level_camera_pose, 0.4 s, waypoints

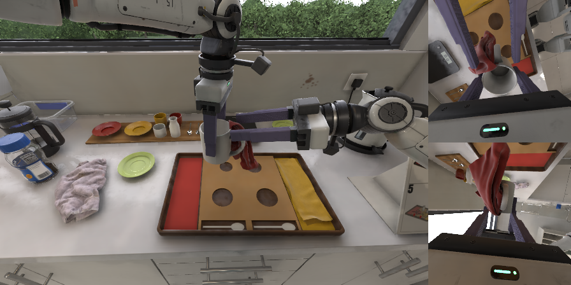R 59 218 330, -93 26 26, -27 0 -96, 64. L 4 271 344, -1 100 0, -26 0 -97, 78. Base. Head -3 39. Camera 465, 0 63 78, 100 0 0
R515555333407526526473500404064 L501568336499600500474500403078 B500500500 E500500

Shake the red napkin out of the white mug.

R513555333 L501567336499600501474500403068
